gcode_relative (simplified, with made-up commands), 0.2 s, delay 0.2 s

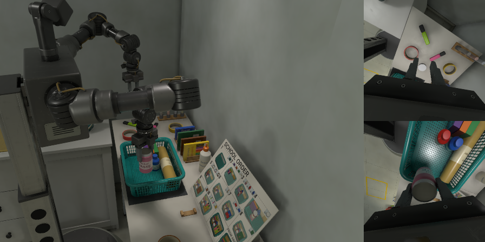R 349 -192 1048, 0 0 -100, 90 43 0, 57. L 461 344 1101, 0 0 -100, 99 12 0, 31. Base. Camera 37 -1157 1820, 38 77 -51, 91 -42 4

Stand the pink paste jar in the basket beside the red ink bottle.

T1 G91 G1 X-5.6 Y45.5 Z-1.2 A0.0 B0.1 C8.5 S46.5
